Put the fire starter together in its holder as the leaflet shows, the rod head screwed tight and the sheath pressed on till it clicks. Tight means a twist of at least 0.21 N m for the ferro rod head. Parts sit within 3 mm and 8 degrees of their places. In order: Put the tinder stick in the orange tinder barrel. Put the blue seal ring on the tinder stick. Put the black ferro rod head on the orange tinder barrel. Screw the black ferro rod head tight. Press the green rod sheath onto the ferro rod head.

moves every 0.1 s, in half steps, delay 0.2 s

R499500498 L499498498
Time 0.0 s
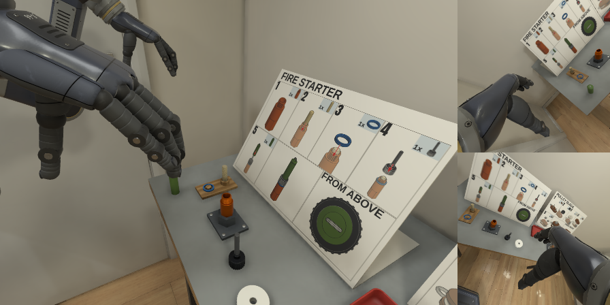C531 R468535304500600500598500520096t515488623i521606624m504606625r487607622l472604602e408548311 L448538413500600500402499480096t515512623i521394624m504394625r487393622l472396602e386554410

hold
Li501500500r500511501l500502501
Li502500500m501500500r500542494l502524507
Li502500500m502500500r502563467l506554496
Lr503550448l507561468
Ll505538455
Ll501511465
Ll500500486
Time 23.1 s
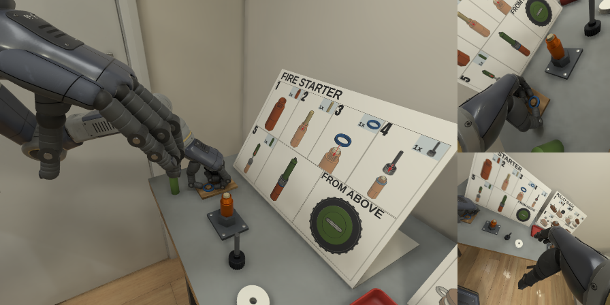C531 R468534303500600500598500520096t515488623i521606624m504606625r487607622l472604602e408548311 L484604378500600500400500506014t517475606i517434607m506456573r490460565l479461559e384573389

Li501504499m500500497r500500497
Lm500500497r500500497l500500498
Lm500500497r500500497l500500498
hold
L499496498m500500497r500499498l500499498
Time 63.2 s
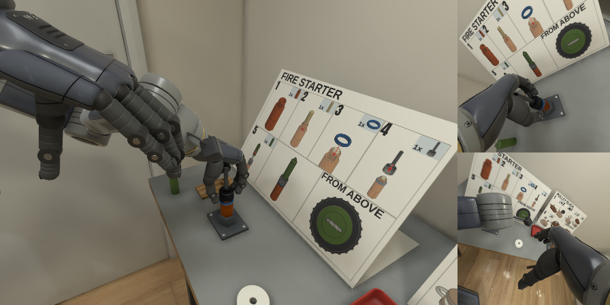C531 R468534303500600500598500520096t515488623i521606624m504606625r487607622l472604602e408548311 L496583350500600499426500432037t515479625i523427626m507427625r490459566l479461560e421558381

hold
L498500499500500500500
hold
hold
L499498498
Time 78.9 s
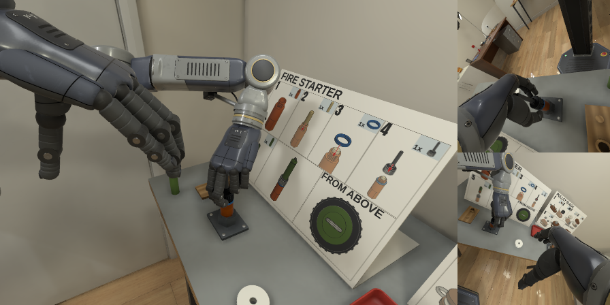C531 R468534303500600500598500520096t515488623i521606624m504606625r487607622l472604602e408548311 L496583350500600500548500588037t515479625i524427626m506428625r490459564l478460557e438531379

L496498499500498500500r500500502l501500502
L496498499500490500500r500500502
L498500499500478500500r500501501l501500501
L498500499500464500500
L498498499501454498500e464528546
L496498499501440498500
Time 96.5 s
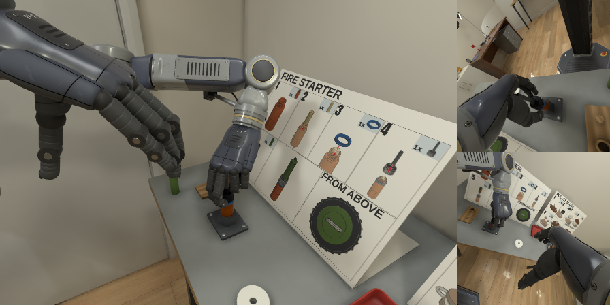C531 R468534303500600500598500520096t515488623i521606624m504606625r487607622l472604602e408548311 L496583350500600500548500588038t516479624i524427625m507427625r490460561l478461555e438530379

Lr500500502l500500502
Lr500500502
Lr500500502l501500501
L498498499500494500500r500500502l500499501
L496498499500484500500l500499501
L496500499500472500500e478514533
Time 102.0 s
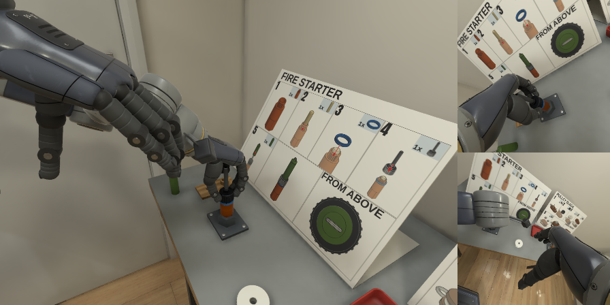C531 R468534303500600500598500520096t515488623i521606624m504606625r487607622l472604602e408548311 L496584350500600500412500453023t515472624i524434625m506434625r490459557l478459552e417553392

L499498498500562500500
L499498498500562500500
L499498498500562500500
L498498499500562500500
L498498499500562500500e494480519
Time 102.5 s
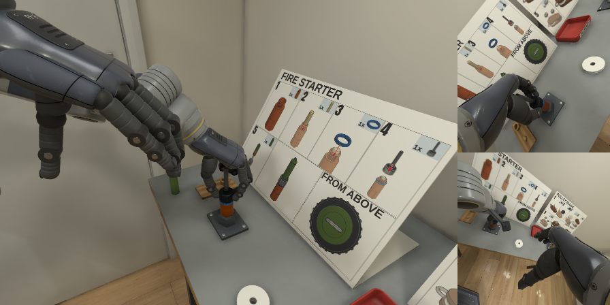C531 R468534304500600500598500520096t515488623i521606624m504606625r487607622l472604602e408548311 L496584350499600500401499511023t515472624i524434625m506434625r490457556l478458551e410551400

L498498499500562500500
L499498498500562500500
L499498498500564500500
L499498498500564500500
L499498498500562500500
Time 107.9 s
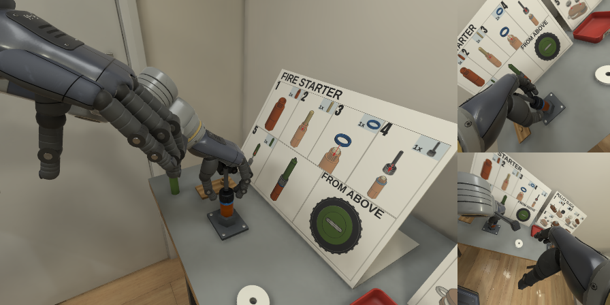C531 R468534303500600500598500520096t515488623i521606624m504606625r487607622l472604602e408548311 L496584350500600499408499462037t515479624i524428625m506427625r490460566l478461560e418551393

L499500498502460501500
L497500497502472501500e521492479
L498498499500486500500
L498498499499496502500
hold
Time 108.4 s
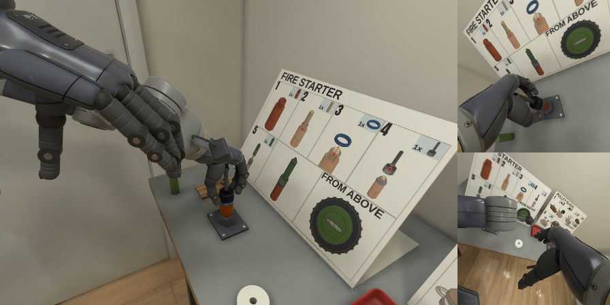C531 R468534303500600500598500520096t515488623i521606624m504606625r487607622l472604602e408548311 L496584349500600500431500428037t515479624i524428625m506427625r490460566l478461560e424550385

L499500498
Lt500496500i500503500m500503500
Li500504500m500504500
Lt499496500
Lt499496500i500504500m500504500
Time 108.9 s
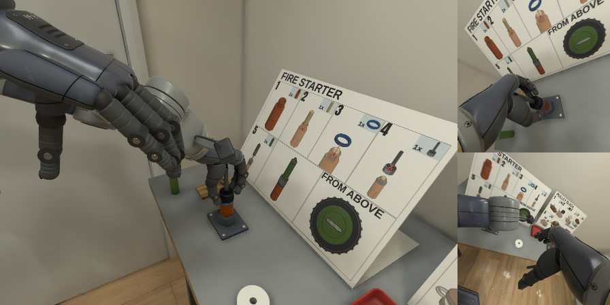C531 R468534303500600500598500520096t515488623i521606624m504606625r487607622l472604602e408548311 L496584350499600500431499427031t516476624i524430625m506430625r490460566l478461560e424550385

Li500504500m500504500
Lt500496500m500504500
Lt500497500i499501500m500501500
Lt501491498i499503499m500503499r500499498l501499498
Lt502484495i499507498m500506497r500500497
Lt502484495i499508498m500507497r500500497l501500497
Lt502483495i499509498m500508497r500500497l501500497
Lr500500497
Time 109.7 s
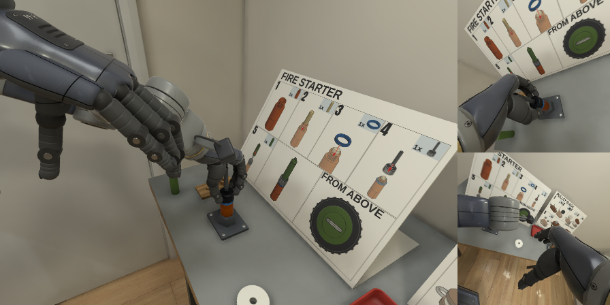C531 R468534303500600500598500520096t515488623i521606624m504606625r487607622l472604602e408548311 L496584350499600500431499428024t515472624i524433625m506433625r490460563l479461558e424550385

Lr500500497l500500498
Lr500500497l500500498
hold
Lr500499498l500499498
hold
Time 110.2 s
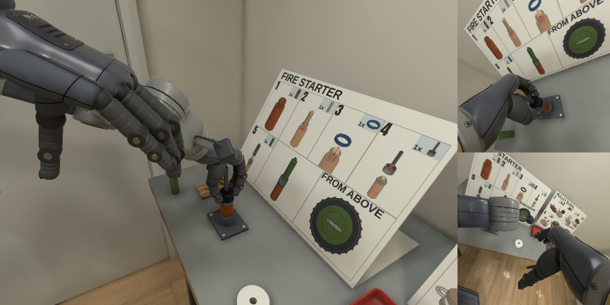C531 R468534303500600500598500520096t515488623i521606624m504606625r487607622l472604602e408548311 L496584350499600500431499428024t515472624i524433625m506433625r490460558l479460553e424550385

hold
L500498500r499499498l500499499
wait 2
L501498498501508498500r500498499l500499499
L501498498501516498500
L498498499500526500500
L498498499500536500500
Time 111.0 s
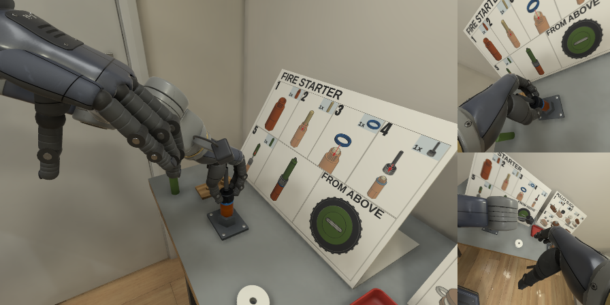C531 R468534303500600500598500520096t515488623i521606624m504606625r487607622l472604602e408548311 L496584350500600500427500432023t515472624i524434625m506434625r490457556l478458551e423551386

L499498498500544500500
L499498498500552500500e472496538
L499498498500556500500
L499498498500554500500
L501498498498554499500
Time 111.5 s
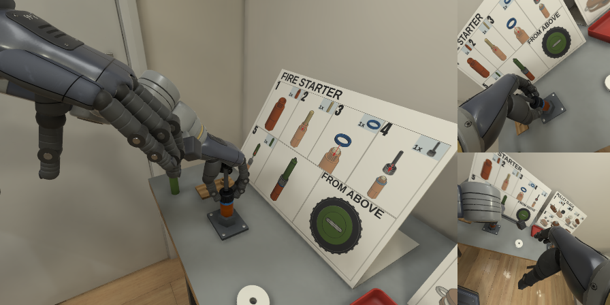C531 R468534304500600500598500520096t515488623i521606624m504606625r487607622l472604602e408548311 L496584350499600500405499469023t516472624i524434625m506434625r490457556l478458551e416551395

L501498498498556499500e474490530
L501498498501556498500t499483495m500506498
L501498498501554498500
L500498500500554500500
L500498500500554500500
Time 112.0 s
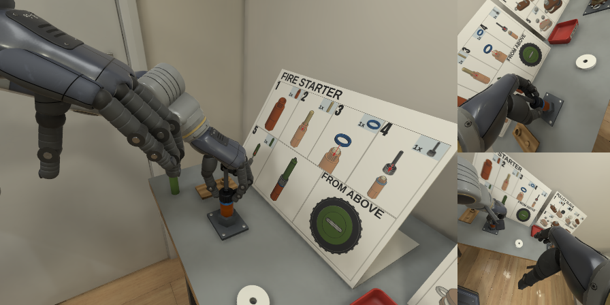C531 R468534304500600500598500520096t515488623i521606624m504606625r487607622l472604602e408548311 L496584350500600500402500521023t516472624i524434625m506434625r490457556l478458551e410549402

L500498500500548500500
L498498499500538500500e505486506
L501498498500528500500
L501498498500520500500
L501498498500512500500
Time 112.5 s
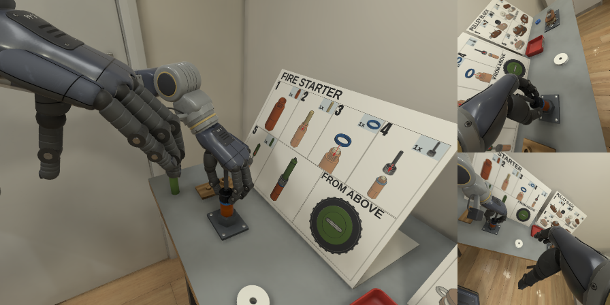C531 R468534303500600500598500520096t515488623i521606624m504606625r487607622l472604602e408548311 L496584350500600500419500558023t516472624i524434625m506434625r490457556l478458551e410545404

hold
L499498498500500500500
hold
L501498498500500500500
L501498498500508500500
L501498498500518500500
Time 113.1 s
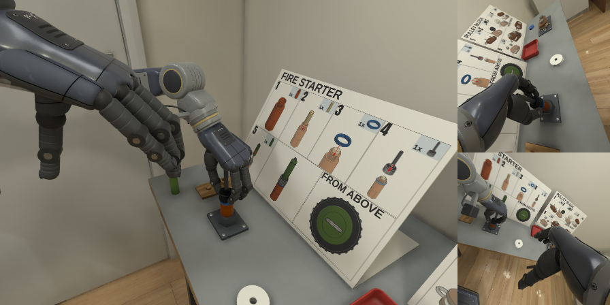C531 R468534303500600500598500520096t515488623i521606624m504606625r487607622l472604602e408548311 L496584350500600500422500563023t516472624i524434625m506434625r490457556l478458551e410545404

L501498498502528501500
L498498499502536501500
L498498499500548500500
L500498500500558500500
L498498499502560501500e544474478
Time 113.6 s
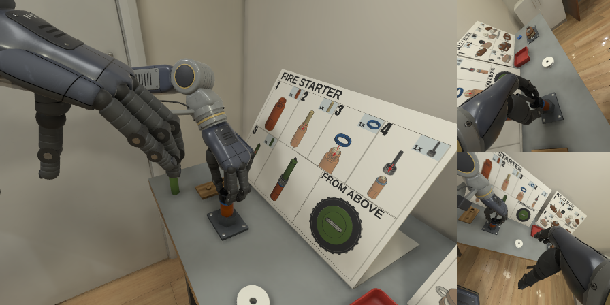C531 R468534303500600500598500520096t515488623i521606624m504606625r487607622l472604602e408548311 L496584350500600500445500583023t516472624i524434625m506434625r490457556l478458551e414544402

L499500498502560501500
L501498498499562502500t498484496
L500498500499562502500
L499498498502562501500
L499498498502560501500
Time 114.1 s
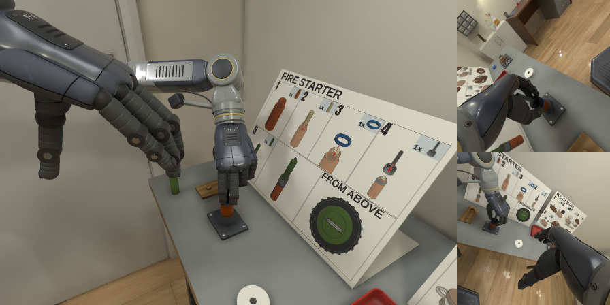C531 R468534303500600500598500520096t515488623i521606624m504606625r487607622l472604602e408548311 L496584350500600499499501600023t516471624i525433625m506434625r490457556l478458551e426537394

L499498498502552501500
L497498497502544501500
L497498497502534501500
L499498498502524501500
hold
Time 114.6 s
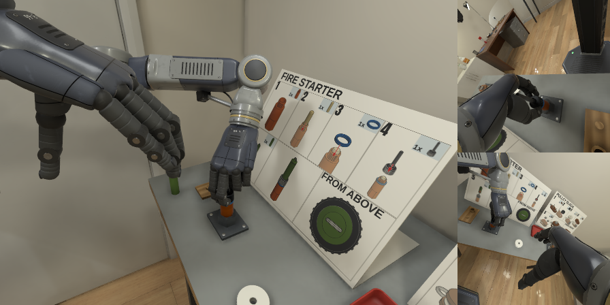C531 R468534303500600500598500520096t515488623i521606624m504606625r487607622l472604602e408548311 L497584350501600500543500590023t515471624i525433625m506433625r490457556l478458551e436530382

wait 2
Lt499493498i499505499m500504499
Lt500501500i500501500m500501500
Lt500502500i500499500m500499500
Lt500502500i500497500m500497500
Lt500503500i500496500m500496500
Lt500506500i499495500m500495500r500501502l500501501
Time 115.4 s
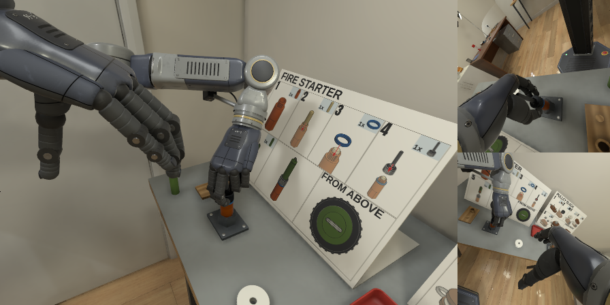C531 R468534303500600500598500520096t515488623i521606624m504606625r487607622l472604602e408548311 L497584350501600500547500588027t516473624i525431626m506432625r490457556l478458551e438529380

Li499497500m500497500r500504503l501502505
L494498498i499499500r500501505l500501503
Lr500501504l501501505
Li500501500r500499505l501501504
L499500498500502500500
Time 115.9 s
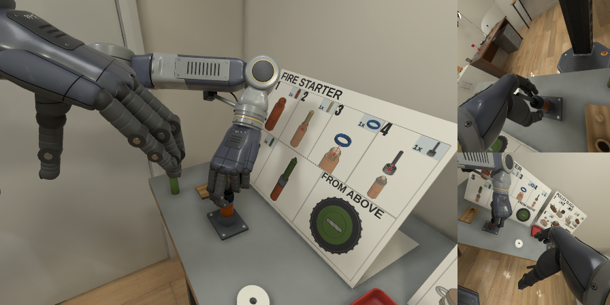C531 R468534303500600500598500520096t515488623i521606624m504606625r487607622l472604602e408548311 L497584350500600500547500588037t516479624i524426626m506427625r490459560l478460555e438529380

Lt499500500r500500503l500501502
L497498497500500500500r500500502
Ll500500501
L496498499r500501501
L498498499500494500500
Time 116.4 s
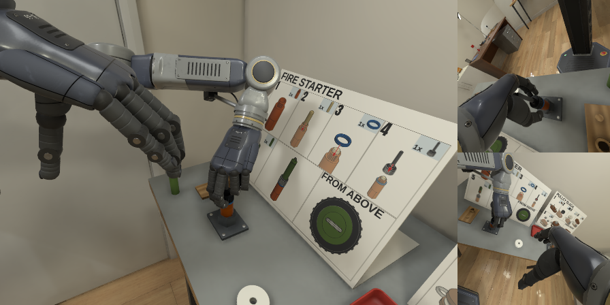C531 R468534303500600500598500520096t515488623i521606624m504606625r487607622l472604602e408548311 L497584350500600500548500588037t515479624i524427626m506427625r490459565l478461559e438529380

L498498499500484500500e491502518
L496500499500472500500
L497500497500460500500
L499498498500446500500
L498496499500434500500
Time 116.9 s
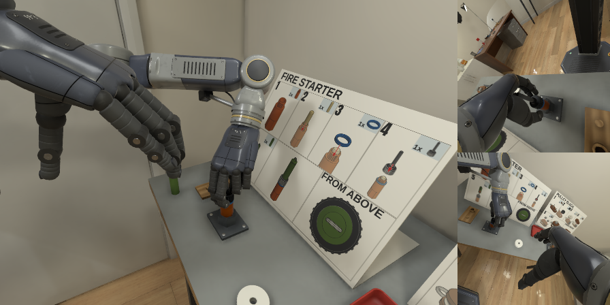C531 R468534303500600500598500520096t515488623i521606624m504606625r487607622l472604602e408548311 L497584350500600500533500594037t515479624i524427626m506427625r490460566l478461559e433532387

L496498499500428500500e439532557
L494498498500426500500
L497498497500424500500
L497500497500424500500
L497500497500426500500
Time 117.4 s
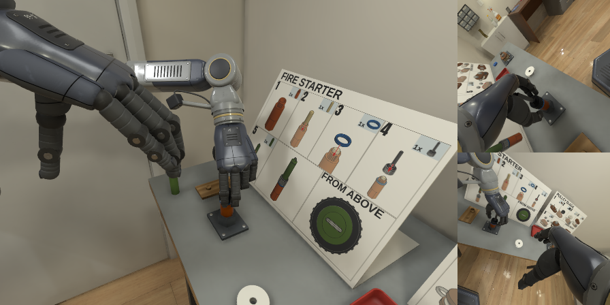C531 R468534304500600500598500520096t515488623i521606624m504606625r487607622l472604602e408548311 L496584350499600501469499595037t515479624i524427626m506427625r490460566l478461559e418541401

L497498495501426498500e467508521
L497498495500426500500
L499498498498424499500
L499498498500424500500
L499498498500424500500
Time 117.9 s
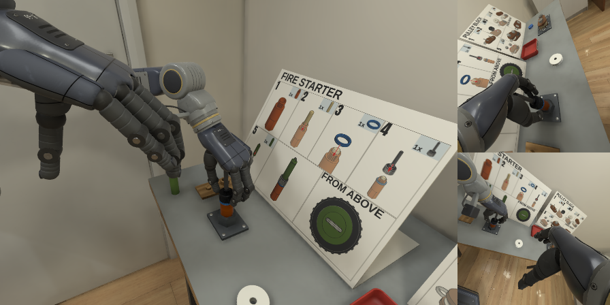C531 R468534303500600500598500520096t515488623i521606624m504606625r487607622l472604602e408548311 L496584350499600500414499551037t515479624i524427626m506427625r490460566l478461559e409545405

L499498498500424500500
L499500498500426500500e532510468
L499500498502424501500
L499500498502424501500
L499500498502430501500e545500453
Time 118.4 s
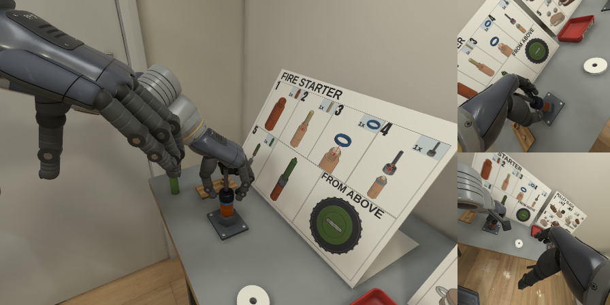C531 R468534303500600500598500520096t515488623i521606624m504606625r487607622l472604602e408548311 L496584350500600499402500482037t515479624i524427626m506427625r490460566l478461559e415549398

L499500498501440502500
L501498498501452502500
L499500498500466500500
L498500499500480500500
hold
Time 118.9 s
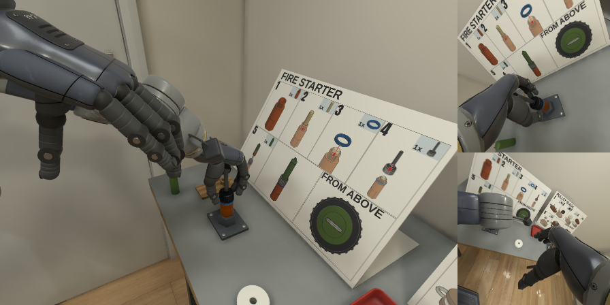C531 R468534303500600500598500520096t515488623i521606624m504606625r487607622l472604602e408548311 L496584350500600500427500432037t515479624i524427626m506427625r490460566l478461559e424549387

L499498498502498501500
hold
hold
Lt500495500i500507500m500505500
hold
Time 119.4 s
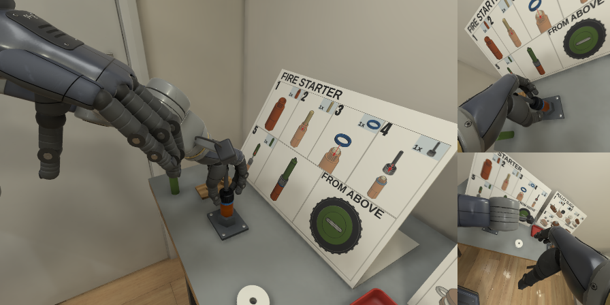C531 R468534303500600500598500520096t515488623i521606624m504606625r487607622l472604602e408548311 L496584350500600500431500427037t515479624i524427626m506427625r490460566l478461559e425549386

Lt500495500i500507500m500505500
Lt500496500i500507500m500505500
Lt500501500i500507500m500505500
Lt500499500i499503499m500501500
Lt501486496i498507497m500505497r500500499l501500499
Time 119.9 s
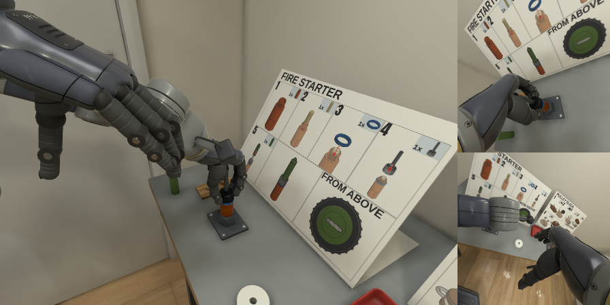C531 R468534303500600500598500520096t515488623i521606624m504606625r487607622l472604602e408548311 L496584350500600500431500427026t515475625i524435626m506433626r490460566l478461559e425549386

Lt502474492i498512496m499509496r500500497l501500497
Lt503467488i498516494m499513494
Li497517494m499513494r500500497l501500497
Lm500514494r500500497l501500498
Li497518494l500500498
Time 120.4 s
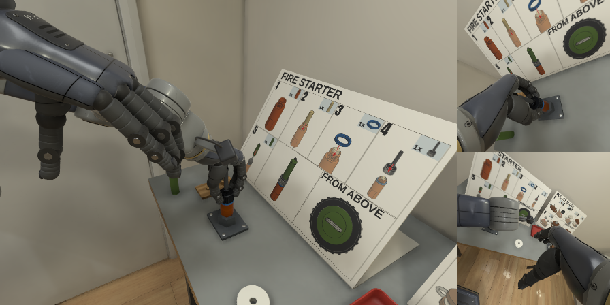C531 R468534303500600500598500520096t515488623i521606624m504606625r487607622l472604602e408548311 L496584350500600500431500427022t515473624i525436626m506435625r490460563l479461557e425549386

Lr500500497l500500498
Lt503477492i498514495m500510496l500500498
Lt502478493i497513496m500509497r500499497l500499498
L498498499500504500500l500499498
L498498499500512500500
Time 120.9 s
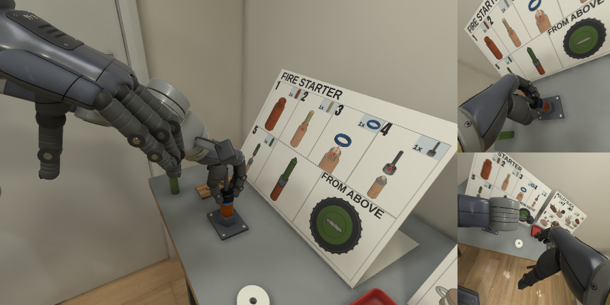C531 R468534303500600500598500520096t515488623i521606624m504606625r487607622l472604602e408548311 L496584350500600500431500427022t515473624i525437626m506435625r490460559l479461553e425549386

L498498499500524500500r499499499l500499499
L498498499500534500500t503475492i497515495m500511496e481496528
L498498499500542500500r500499499l500499499
L498498499500552500500t503472490i497516494m499512495r500498499
L498498499498558499500t503469488i497518493m499513494e465496542
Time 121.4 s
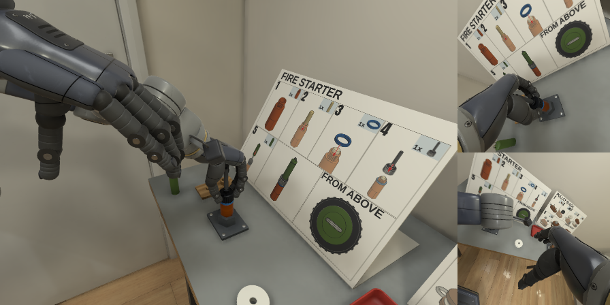C531 R468534303500600500598500520096t515488623i521606624m504606625r487607622l472604602e408548311 L496584350499600500418500443023t515473624i524436626m506435625r490459557l478459551e421549392

L498498499498560499500
L498498501500556500500m500513495
L498498501501548498500
L498498499501538498500
L498498499500528500500
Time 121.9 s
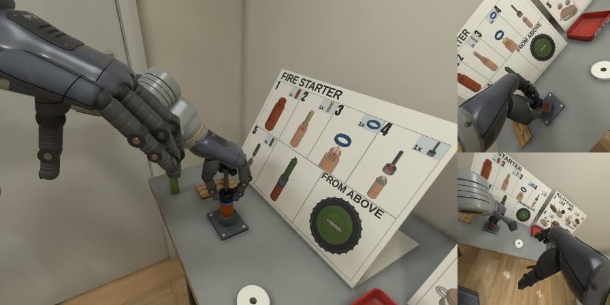C531 R468534303500600500598500520096t515488623i521606624m504606625r487607622l472604602e408548311 L496584350499600500400499492022t516473624i524436626m506435625r490457556l478459551e412548401

L498498499500516500500
L500498500500506500500
hold
hold
L498498499500508500500e500490506
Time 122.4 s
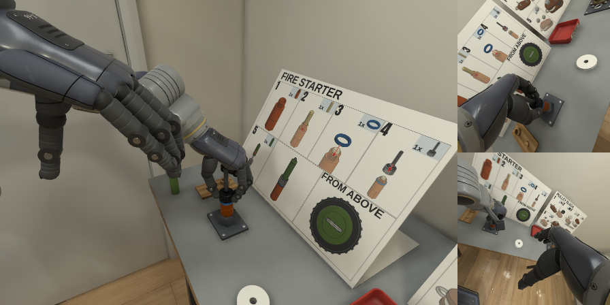C531 R468534303500600500598500520096t515488623i521606624m504606625r487607622l472604602e408548311 L496584350500600500401500510022t516473624i524436626m506435625r490457556l478459551e411548402

L498498499500518500500t501469489
L498498499500528500500
L500498500500538500500
L499498502500548500500
L499498502500556500500
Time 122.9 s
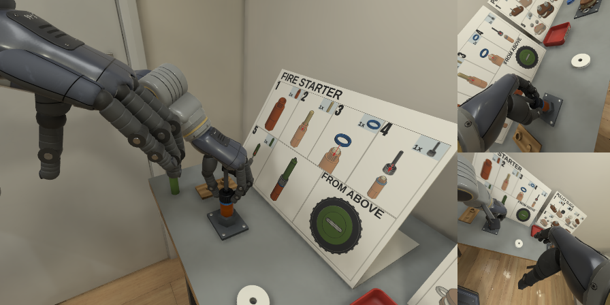C531 R468534303500600500598500520096t515488623i521606624m504606625r487607622l472604602e408548311 L496584350500600500404500527022t515473624i524436626m506435625r490457556l478459551e410546404

L499498502500560500500
L499498502500558500500
L499498502501552498500
L499498502501544498500e519490491
L499498502500532500500
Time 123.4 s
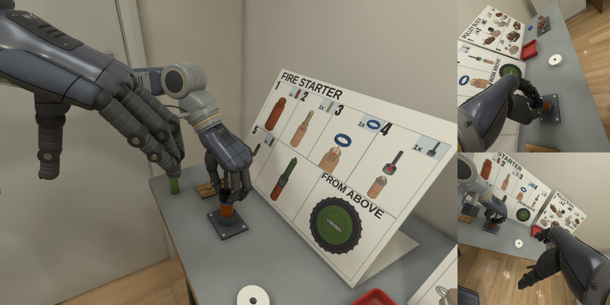C531 R468534303500600500598500520096t515488623i521606624m504606625r487607622l472604602e408548311 L496584350499600500430500571022t515473624i524436626m506435625r490457556l478459551e412543404

L500498500500522500500
L500498500500512500500
hold
hold
L500498500502510501500
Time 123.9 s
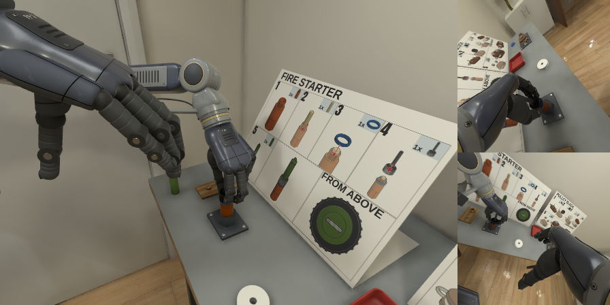C531 R468534303500600500598500520096t515488623i521606624m504606625r487607622l472604602e408548311 L496584350500600500448500585022t515472624i524436626m506435625r490457556l478459551e414542403

L502498501500520500500
L501498502500530500500
L501498502501538498500
L502498501501550498500
L502498501502558501500e549468467
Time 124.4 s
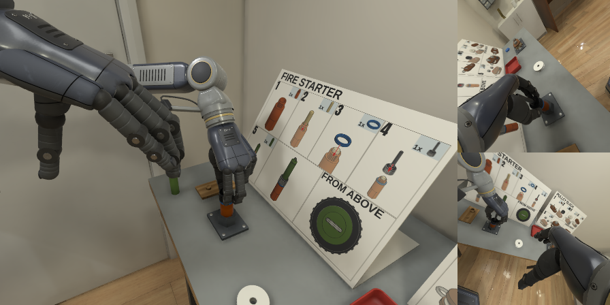C531 R468534303500600500598500520096t515488623i521606624m504606625r487607622l472604602e408548311 L496584350500600500464500593022t515472624i524436626m506435625r490457556l478459551e419541400

L502498501502562501500
L502498501500562500500
L502498501500554500500
L502498501501544498500
L500498500501534498500
